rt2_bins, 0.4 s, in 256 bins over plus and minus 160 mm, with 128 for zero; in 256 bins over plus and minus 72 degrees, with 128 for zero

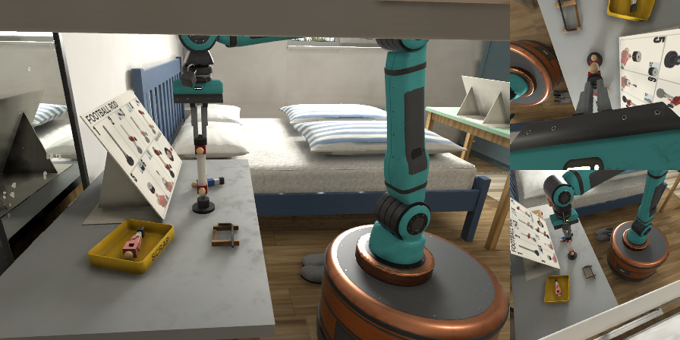R 672 283 211, 0 0 -100, 96 28 0, 9. Camera 451 1026 414, 11 -92 -37, -99 -12 2

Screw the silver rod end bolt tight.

0 128 128 128 128 128 51 254
